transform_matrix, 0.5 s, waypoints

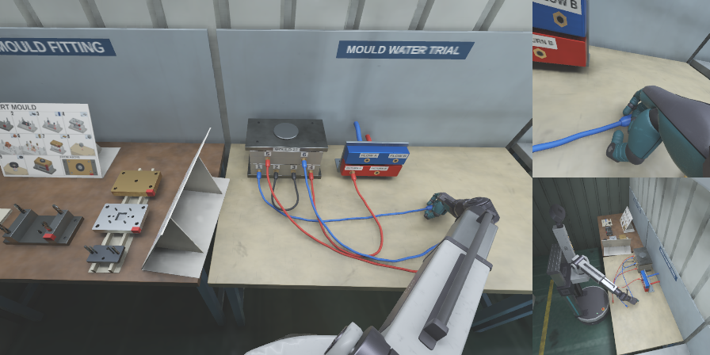R 609 -422 4, 16 34 -93, 86 -50 -4, 15, tips 17 24 104, 17 72 105, 6 36 87, -9 32 78, -18 32 70. Base. Camera 31 172 823, 66 1 -75, 2 -100 0
matrix: 0.477 0.865 0.156 0.609 0.796 -0.501 0.340 -0.422 0.372 -0.037 -0.927 0.004; gripper: 0.015; thumb: 0.017 0.024 0.104; index: 0.017 0.072 0.105; middle: 0.006 0.036 0.087; ring: -0.009 0.032 0.078; little: -0.018 0.032 0.070
base: 0.000 0.000 0.000

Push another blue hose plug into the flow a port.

matrix: 0.522 0.836 0.171 0.608 0.764 -0.547 0.341 -0.426 0.379 -0.047 -0.924 0.014; gripper: 0.014; thumb: 0.017 0.025 0.105; index: 0.017 0.070 0.105; middle: 0.007 0.037 0.087; ring: -0.009 0.031 0.077; little: -0.018 0.032 0.071
